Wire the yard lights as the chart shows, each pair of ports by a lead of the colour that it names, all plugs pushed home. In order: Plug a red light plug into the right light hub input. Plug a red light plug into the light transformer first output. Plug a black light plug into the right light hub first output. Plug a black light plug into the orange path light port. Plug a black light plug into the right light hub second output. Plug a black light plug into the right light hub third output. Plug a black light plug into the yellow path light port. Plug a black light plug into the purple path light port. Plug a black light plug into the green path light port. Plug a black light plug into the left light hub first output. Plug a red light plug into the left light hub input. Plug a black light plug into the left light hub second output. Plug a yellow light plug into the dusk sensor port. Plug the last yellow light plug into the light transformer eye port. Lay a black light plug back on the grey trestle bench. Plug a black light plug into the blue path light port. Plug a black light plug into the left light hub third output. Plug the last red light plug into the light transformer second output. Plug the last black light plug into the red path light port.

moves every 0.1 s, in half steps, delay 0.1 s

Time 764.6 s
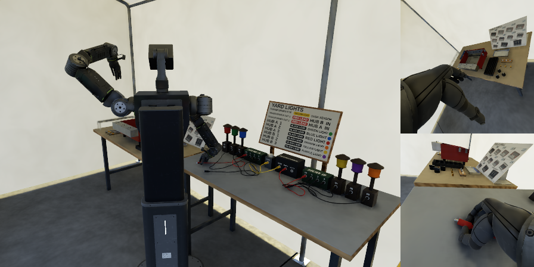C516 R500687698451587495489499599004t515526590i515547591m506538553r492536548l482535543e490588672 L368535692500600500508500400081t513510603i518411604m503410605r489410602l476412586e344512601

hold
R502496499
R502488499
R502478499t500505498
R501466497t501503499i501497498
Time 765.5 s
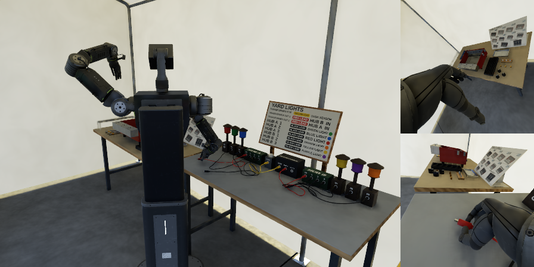C516 R502677698451587497492499600003t514526590i515548592m506537555r491535549l482535544e489579674 L368535692500600500508500400081t513510603i518411604m503410605r489410602l476412586e344512601

R552464498499520503500e526470511
R556472497499526503500e528478508
R553476496500530500500
R549480495500532500500i500497498
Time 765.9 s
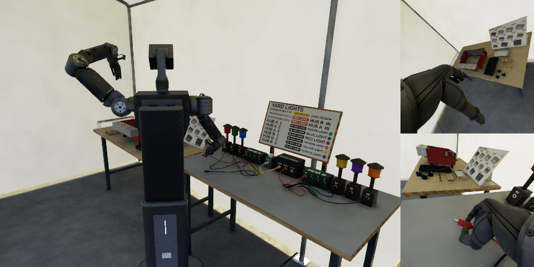C516 R510672699450586503505499600003t514526590i516547592m506537556r491535550l482534545e493576675 L368535692500600500508500400081t513510603i518411604m503410605r489410602l476412586e344512601

R544484494500532500500
R539488496500532500500e505494503
R537490497500532500500e498496501
R533490498500532500500e494498500
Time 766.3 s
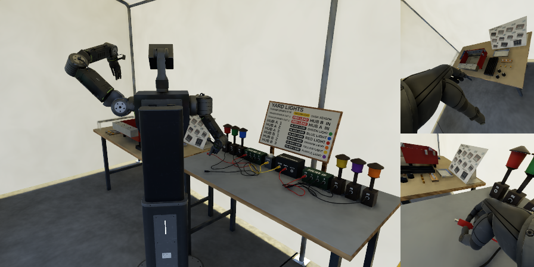C516 R518670699451586513524499597003t514526590i515548592m506537556r491535550l482534545e495573676 L368535692500600500508500400081t513510603i518411604m503410605r489410602l476412586e344512601

R530490497500532500500e494496500
R530492495500532500500e489496499
R527492493500532500500e487498498
R528492495500532500500e487498498
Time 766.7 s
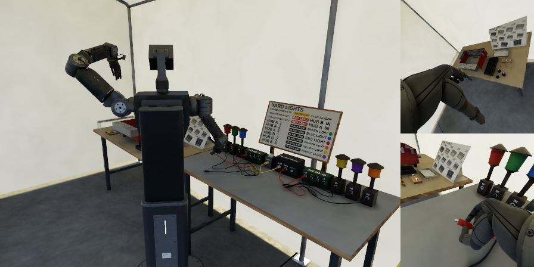C516 R523668699455586522542500591003t514526590i515548591m506537556r491535550l482534545e494573676 L368535692500600500508500400081t513510603i518411604m503410605r489410602l476412586e344512601

R526494496500532500500e487500498
R526494496502532499500e485498498
R525496494500532500500e484500497
R527496493500532500500e484500497
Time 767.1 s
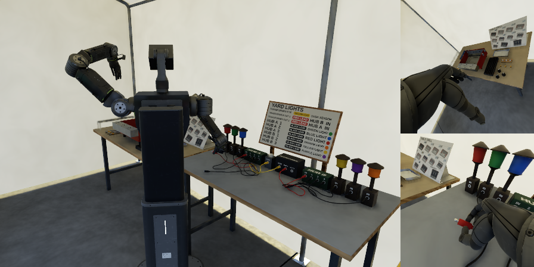C516 R528667698460586530559500581003t514526590i515548591m506537556r491535550l482534545e492572676 L368535692500600500508500400081t513510603i518411604m503410605r489410602l476412586e344512601

R527496492500532500500e484498497
R525496492499532498500e482498497
R523496493499532498500e484498497
R525496492500532500500e482498497
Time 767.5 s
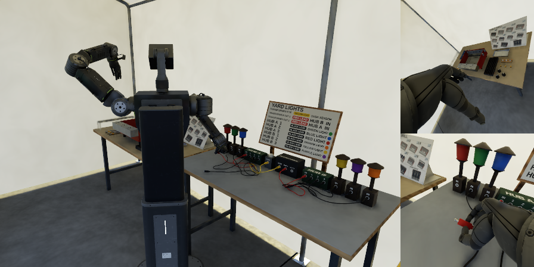C516 R532667698466587537573500568003t514526590i515547591m506537556r491535550l482534545e489572675 L368535692500600500508500400081t513510603i518411604m503410605r489410602l476412586e344512601

R527496492500532500500e484498497
R529496491500532500500e489498497
R531496490500532500500e491496499
R531496490500532500500e493496498
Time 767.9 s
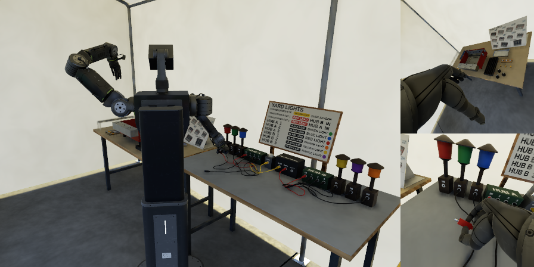C516 R537666697474587543585500552003t514526590i515547591m506537556r491535550l482534545e487572675 L368535692500600500508500400081t513510603i518411604m503410605r489410602l476412586e344512601

R531496492500532500500e496496499
R532496494498532501500e500494500
R534498494499532503500e503494501
R534496494499532503500
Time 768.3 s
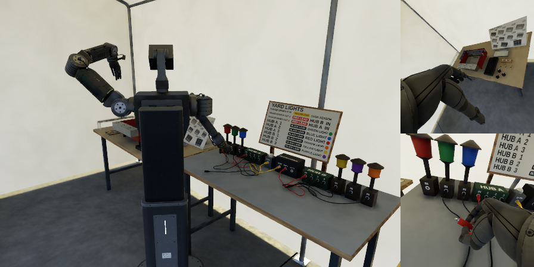C516 R543665696482587547594501535003t514526590i515547591m506537556r491535550l482534545e486571675 L368535692500600500508500400081t513510603i518411604m503410605r489410602l476412586e344512601

R534496494501532502500
R533496492499532503500
R534496489499532503500
R534496489499532503500
